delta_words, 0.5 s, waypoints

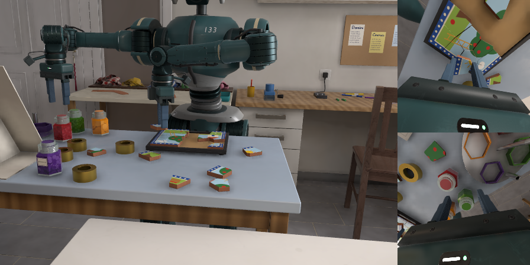R -463 219 1166, 0 100 0, -86 0 52, 61. L -110 274 1097, -1 100 0, 32 0 -95, 36. Base. Camera 343, 0 27 96, 100 -2 0

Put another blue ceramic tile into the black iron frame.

R right 0 tipaway 0 L right 84 down 7 near 24 cw 56 close 6 B500500500
